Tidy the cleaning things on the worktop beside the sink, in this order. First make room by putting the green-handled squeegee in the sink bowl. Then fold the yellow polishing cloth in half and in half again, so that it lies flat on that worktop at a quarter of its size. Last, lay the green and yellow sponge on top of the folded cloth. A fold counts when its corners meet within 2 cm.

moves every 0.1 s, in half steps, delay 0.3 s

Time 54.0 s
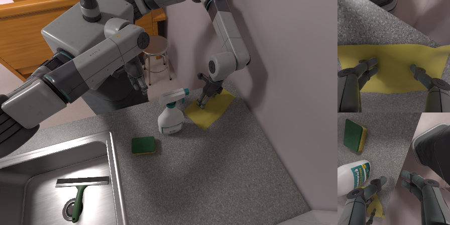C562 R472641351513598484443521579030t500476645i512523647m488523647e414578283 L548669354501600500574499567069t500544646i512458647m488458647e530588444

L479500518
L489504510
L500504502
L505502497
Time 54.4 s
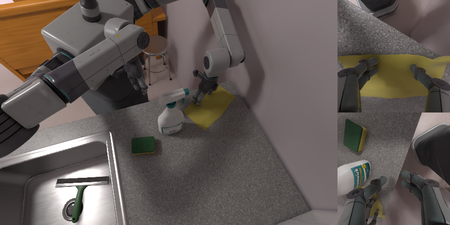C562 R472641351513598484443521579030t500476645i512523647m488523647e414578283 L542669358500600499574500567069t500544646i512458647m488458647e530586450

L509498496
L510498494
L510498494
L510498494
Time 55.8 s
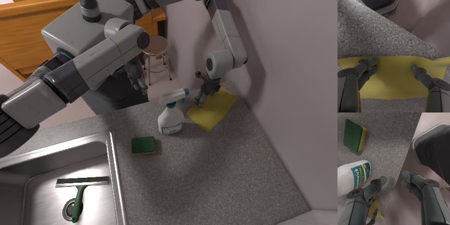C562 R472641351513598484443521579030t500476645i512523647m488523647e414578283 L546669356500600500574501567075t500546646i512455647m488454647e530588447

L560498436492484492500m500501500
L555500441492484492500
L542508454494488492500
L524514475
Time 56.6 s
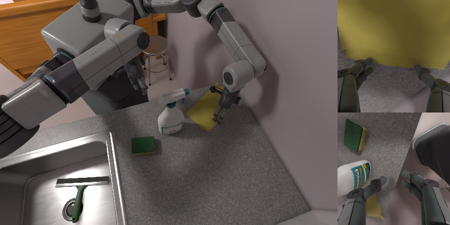C562 R472641351513598484443521579030t500476645i512523647m488523647e414578283 L564668337509599493562501579090t500554646i512447647m488447647e527596430

hold
hold
L500500502
hold
hold
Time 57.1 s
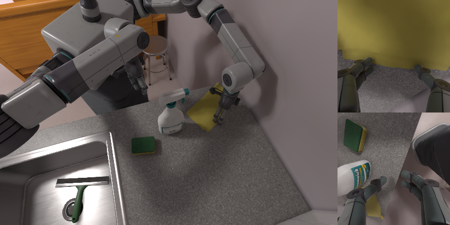C562 R472641351513598484443521579030t500476645i512523647m488523647e414578283 L564669337510599492562500579090t500554646i512447647m488447647e527596430

L498502501
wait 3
L499502504500500500500
L499504504498500501500i500499500
L499504504498500501500
hold
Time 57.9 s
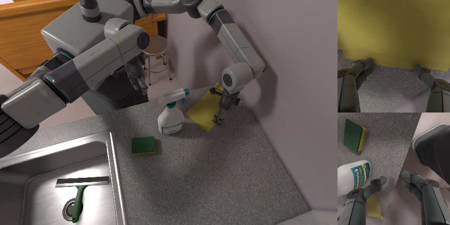C562 R472641351513598484443521579030t500476645i512523647m488523647e414578283 L564670337509599491562501579090t500554646i512447647m488447647e528597430

L500502502
hold
hold
L499502504
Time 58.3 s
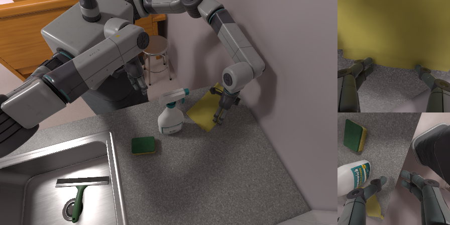C562 R472641351513598484443521579030t500476645i512523647m488523647e414578283 L564670337509599491562502579090t500554645i512447647m488447647e528597430

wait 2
L499502504501500504500
L500502502506500508500
L494502507506504508500
L484502517503510505500
L473502526500514502500
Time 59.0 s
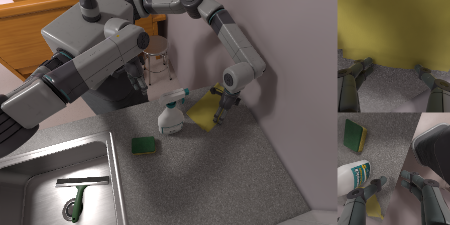C562 R472641351513598484443521579030t500476645i512523647m488523647e414578283 L564670337506600493561502579090t500554645i512447647m488447647e528598429

L468504531500518500500i500501500
L465504533500520500500
L465504533500520502500
L468504531500518502500
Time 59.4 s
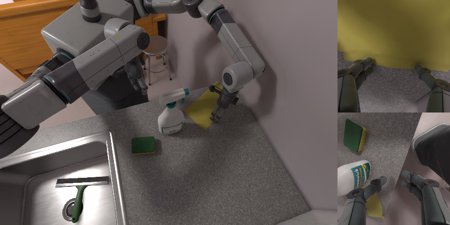C562 R472641351513598484443521579030t500476645i512523647m488523647e414578283 L560670340505600494568501573091t500554645i512447646m488447647e529596433

L465504533500520502500t500499501
L465504535500520502500
L464504541500520502500
L465506543500518502500
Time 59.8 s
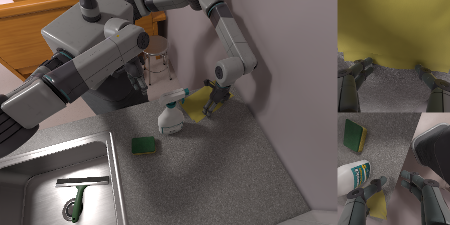C562 R472641351513598484443521579030t500476645i512523647m488523647e414578283 L554670346504600493578501563091t500555645i512447646m488447647e531593441

L467506545500516502500t500498500
L467506545501516502500i500500501
L469506546501514502500t500497500
L472506547500512502500i500500501
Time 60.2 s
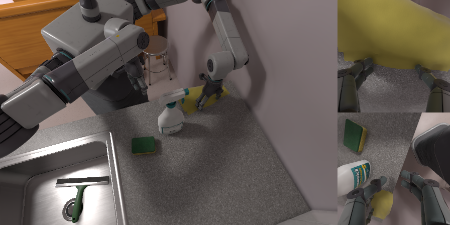C562 R472641351513598484443521579030t500476645i512523647m488523647e414578283 L548670353503600492585501553091t500555646i512447646m488447647e532591447

L474506547500512502500
L475506545500510500500
L476506542502508500500t500499500
L482506533501506502500i500502500
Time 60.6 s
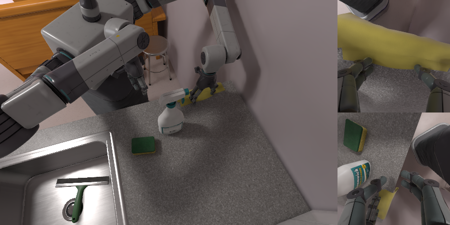C562 R472641351513598484443521579030t500476645i512523647m488523647e414578283 L542670361502600492589502545090t500553645i512446647m488447647e533589456

hold
hold
Lt500500501
Li500502500
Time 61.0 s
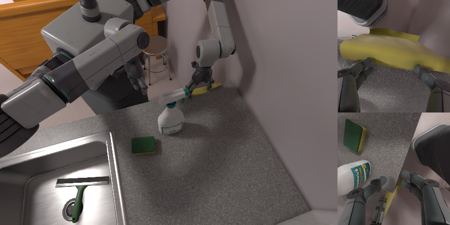C562 R472641351513598484443521579030t500476645i512523647m488523647e414578283 L538670368502600492592502540090t500553645i512446647m488447647e533588463

hold
hold
hold
hold
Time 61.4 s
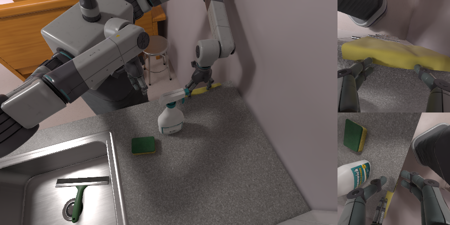C562 R472641351513598484443521579030t500476645i512523647m488523647e414578283 L538670368502600492592501540090t500554646i512447647m488447647e533588464

hold
Lt500501500
hold
hold
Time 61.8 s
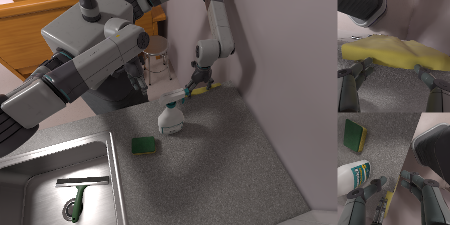C562 R472641351513598484443521579030t500476645i512523647m488523647e414578283 L538670368502600493592501540090t500554646i512447646m488447647e533588464

hold
hold
hold
Li500501501
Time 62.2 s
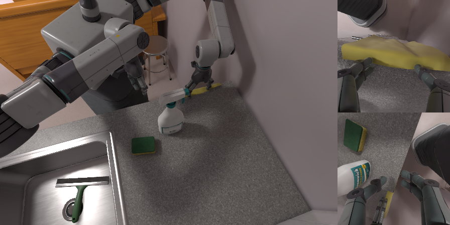C562 R472641351513598484443521579030t500476645i512523647m488523647e414578283 L538670368502600493592501540090t500554646i512447646m488447647e533588464

hold
hold
hold
hold
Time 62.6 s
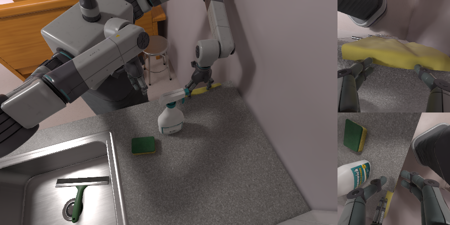C562 R472641351513598484443521579030t500476645i512523647m488523647e414578283 L538670368502600493592501540090t500554646i512447647m488447647e533588464

L499506504500500500500t500501500i500501500
hold
hold
hold
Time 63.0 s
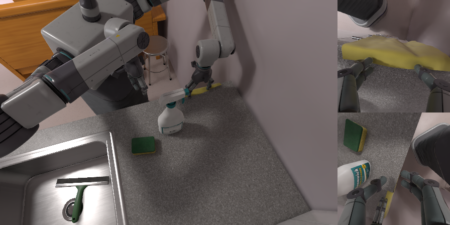C562 R472641351513598484443521579030t500476645i512523647m488523647e414578283 L538670368502600492592501540090t500554646i512447647m488447647e533588464

hold
hold
Lt500500499
hold
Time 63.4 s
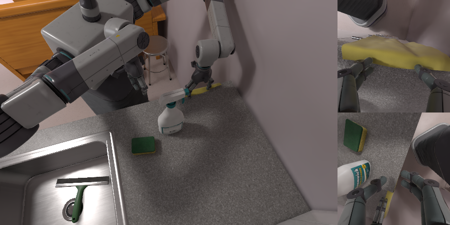C562 R472641351513598484443521579030t500476645i512523647m488523647e414578283 L538670368502600492592501540090t500554646i512447647m488447647e533588464

hold
hold
Lt500500501
hold
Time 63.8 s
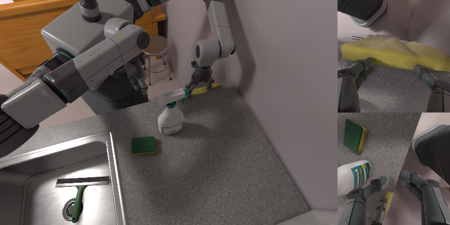C562 R472641351513598484443521579030t500476645i512523647m488523647e414578283 L538670368501600492592502540090t500554645i512447646m488447647e533588464

hold
hold
hold
hold
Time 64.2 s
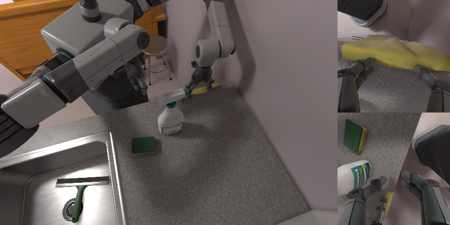C562 R472641351513598484443521579030t500476645i512523647m488523647e414578283 L538670368502600492592501540090t500554645i512447647m488447647e533588464

L505504489
L512504468
L519502447500498500500
L522500435
L525500430500496500500
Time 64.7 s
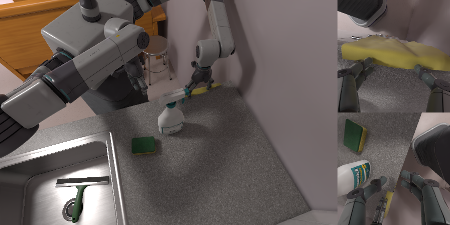C562 R472641351513598484443521579030t500476645i512523647m488523647e414578283 L538670367502600493592501540090t500554645i512447647m488447647e533588463

L525498428498496500500
L526498432498494500500
L528498435498492500500i500500501
L531498439498488500500i500499500
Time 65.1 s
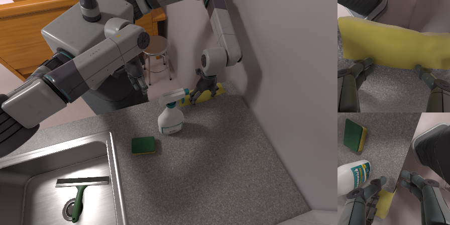C562 R472641351513598484443521579030t500476645i512523647m488523647e414578283 L544670353501600493591502542090t500555645i512447647m488447647e532592448

L533498440498484500500t500499501
L534498444499482498500
L535498449499480498500
L536498451500478500500
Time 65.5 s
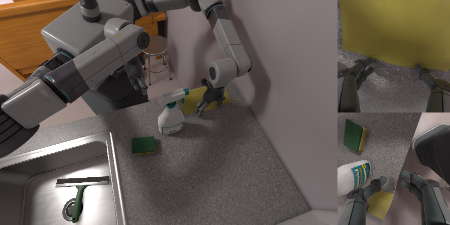C562 R472641351513598484443521579030t500476645i512523647m488523647e414578283 L550670340502600493588502548090t500554645i512447647m488447647e529597434

L536498453500478500500
L533500458498480500500
L529500464498482500500t500500499
L520498478498488500500
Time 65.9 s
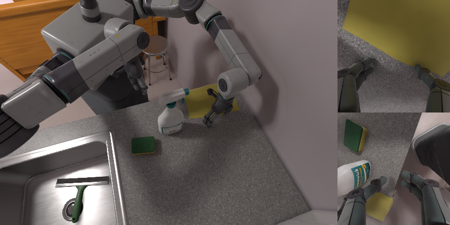C562 R472641351513598484443521579030t500476645i512523647m488523647e414578283 L557670329503600494580502560090t500554646i512447647m488447647e524604420

hold
hold
hold
hold
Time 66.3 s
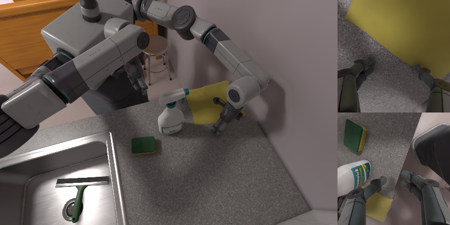C562 R472641351513598484443521579030t500476645i512523647m488523647e414578283 L563670322503600494573502568090t500554645i512447647m488447647e518610410

hold
hold
Lt500501500
hold
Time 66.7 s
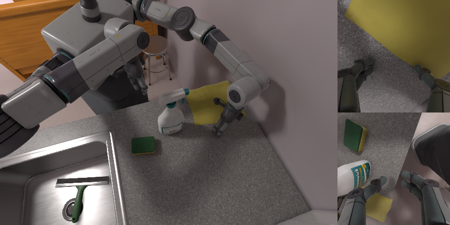C562 R472641351513598484443521579030t500476645i512523647m488523647e414578283 L563670322504600493573502568090t500554645i512447647m488447647e518610411

hold
hold
hold
hold
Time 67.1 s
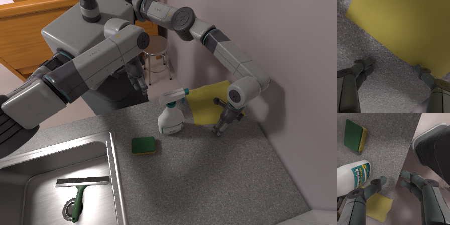C562 R472641351513598484443521579030t500476645i512523647m488523647e414578283 L563670322504600493573502568090t500554645i512447647m488447647e518610411

L495478513
L492460523500502500500
L492452541500512498500
L487460556502524500500
L487470565504532501500
L487480565504536501500
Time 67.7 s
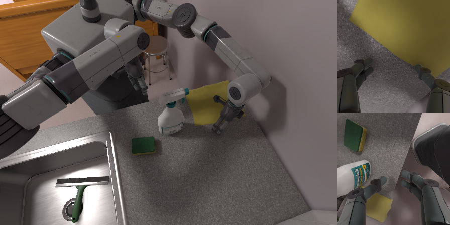C562 R472641351513598484443521579030t500476645i512523647m488523647e414578283 L562665324504600494574502567090t500554645i512447647m488447647e521604417

L487484565504536501500
L486484567504536501500
L486484569506538501500
L486484567506536501500
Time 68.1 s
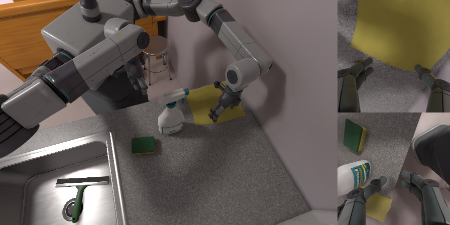C562 R472641351513598484443521579030t500476645i512523647m488523647e414578283 L560660337503600495587500549090t500554645i512447647m488447647e528596431

L487484565504536501500
L486486560504534501500
L488488549504526501500
L492490535504518501500
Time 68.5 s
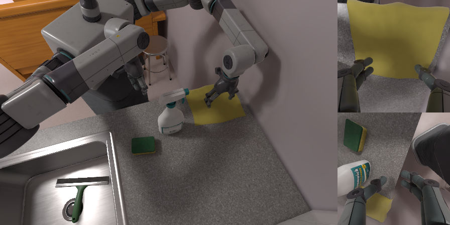C562 R472641351513598484443521579030t500476645i512523647m488523647e414578283 L557657350502600498597499524090t500554645i512447647m488447647e531591444

L496494518502510500500
hold
L498498501
hold
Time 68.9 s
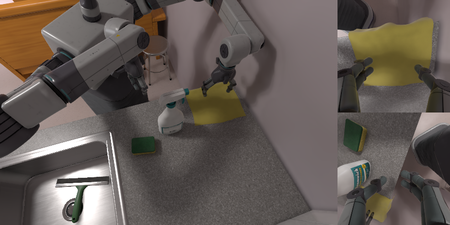C562 R472641351513598484443521579030t500476645i512523647m488523647e414578283 L555655359501600499600499507090t500554645i512447647m488447647e532590451

L498500501
L500518502
L500538500502500500500
L500554500
L498556500e507526487
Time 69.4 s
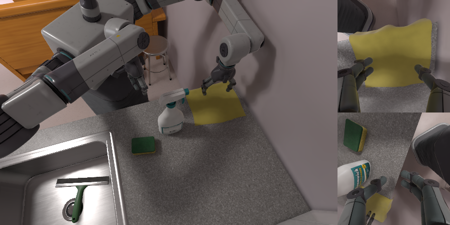C562 R472641351513598484443521579030t500476645i512523647m488523647e414578283 L555656359501600499600499506090t500554645i512447647m488447647e532590451

L498546501e504516493
L497532503
L498514501
hold
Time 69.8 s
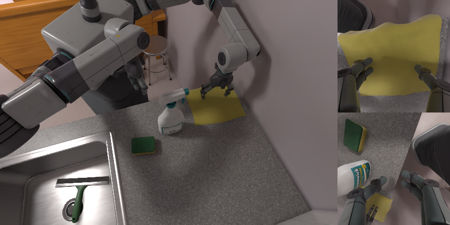C562 R472641351513598484443521579030t500476645i512523647m488523647e414578283 L555667359501600501600499506090t500554645i512447647m488447647e534594450

L498500501500500500500
hold
hold
L500500502500500500500
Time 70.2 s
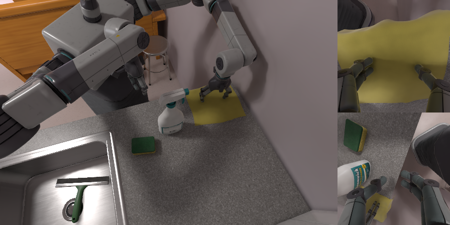C562 R472641351513598484443521579030t500476645i512523647m488523647e414578283 L555670359500600500600500506090t500554645i512447647m488447647e534595449

hold
hold
hold
hold
L497500495500496498500
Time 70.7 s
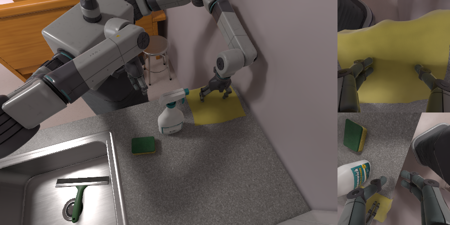C562 R472641351513598484443521579030t500476645i512523647m488523647e414578283 L555670359500600500600500506090t500554645i512447647m488447647e534595449

L496502483499490498500m500499500
L492502471499484498500
L490502463499482498500
L489500458500480498500i500501500
L491502459500478498500
L490502463500478498500
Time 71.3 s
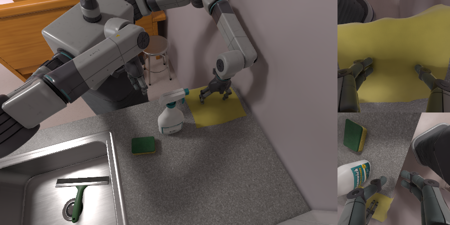C562 R472641351513598484443521579030t500476645i512523647m488523647e414578283 L555670355500600500599500514091t500554645i512446647m488446647e533596445

L491502467500478498500m500501500
L491502469500478498500
L494500472499478498500
L496500474499478498500
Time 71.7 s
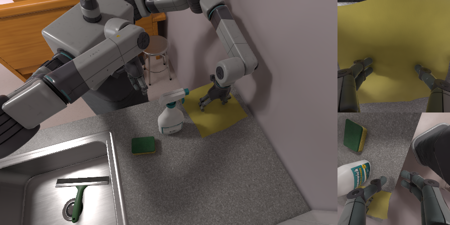C562 R472641351513598484443521579030t500476645i512523647m488523647e414578283 L553670346500600500596500528091t500554645i512447646m488446646e531597437

L497502477500478498500
L497502479500478498500
L496502481500478498500
L498502483500480498500
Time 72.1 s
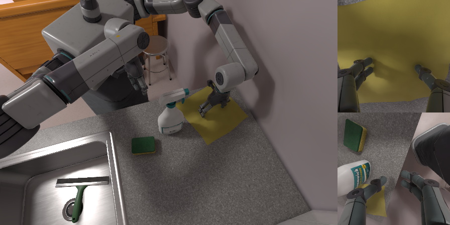C562 R472641351513598484443521579030t500476645i512523647m488523647e414578283 L552670340500600500591500542091t500555645i512447646m488447646e529599431

L499502485500482498500
L500502492500486498500m500501501
L499502498
hold
